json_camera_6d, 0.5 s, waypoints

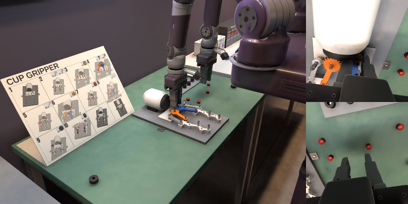R 240 -103 1220, 2 88 47, 61 -38 69, 32. L 94 1 1104, 3 89 46, 61 -38 70, 21. Base. Camera 571, -2 -88 -47
{"right": {"position": [0.240, -0.103, 1.220], "rotation": [-0.793, -0.273, 0.545, 0.610, -0.384, 0.694], "gripper": 0.032}, "left": {"position": [0.094, 0.001, 1.104], "rotation": [-0.794, -0.259, 0.550, 0.607, -0.383, 0.696], "gripper": 0.021}, "base": [0.000, 0.000, 0.000]}

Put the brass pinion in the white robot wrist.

{"right": {"position": [0.240, -0.103, 1.220], "rotation": [-0.793, -0.273, 0.545, 0.610, -0.384, 0.693], "gripper": 0.032}, "left": {"position": [0.094, 0.001, 1.103], "rotation": [-0.794, -0.263, 0.548, 0.607, -0.389, 0.693], "gripper": 0.035}, "base": [0.000, 0.000, 0.000]}
